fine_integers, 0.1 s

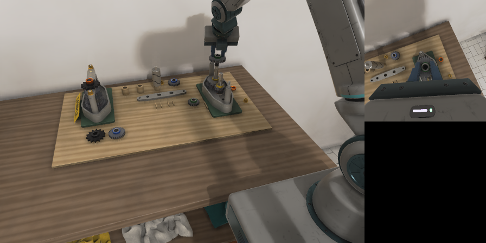R 697 41 186, 48 -14 -87, -29 -96 0, 25. Base. Camera -132 403 613, 74 -20 -64, -27 -96 -1
69685,4076,18593,29316,-4317,7856,2515,0,0,0

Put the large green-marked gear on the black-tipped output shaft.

69692,4088,18381,29315,-4317,7867,0,2,1,1
